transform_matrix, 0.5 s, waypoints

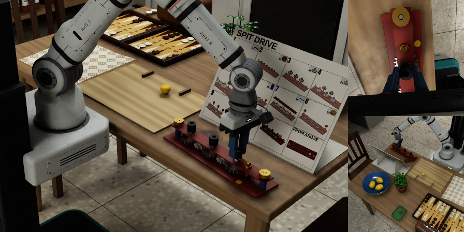R 266 -503 70, -1 0 -100, -100 7 1, 25. Base. Camera -783 -1266 920, 63 60 -50, 70 -71 3
matrix: -0.074 -0.997 -0.009 0.266 -0.997 0.074 0.002 -0.503 -0.002 0.009 -1.000 0.070; gripper: 0.025
base: 0.000 0.000 0.000

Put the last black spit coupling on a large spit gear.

matrix: -0.074 -0.997 -0.008 0.267 -0.997 0.074 0.003 -0.504 -0.003 0.009 -1.000 0.063; gripper: 0.015
